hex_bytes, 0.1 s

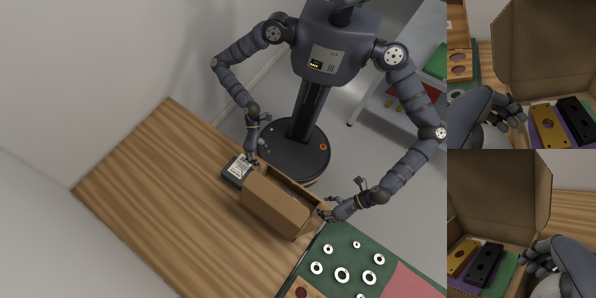R 119 1235 566, 52 76 -39, -60 0 -80, 63, tips 15 8 124, 21 87 126, 4 84 125, -13 84 122, -27 86 109. L 358 1241 345, -51 76 40, 62 0 79, 45, tips 15 -17 124, 21 -77 125, 4 -77 126, -13 -77 121, -27 -79 109. Base. Camera 1386, -4 89 44, 100 5 0

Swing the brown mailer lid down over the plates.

7EB83E79C80A8117E46CF8008008008008008008007E58028007E78008027EC8057FF7E17B780080D7F2899800800800800800800800800800800800800800800800800800800
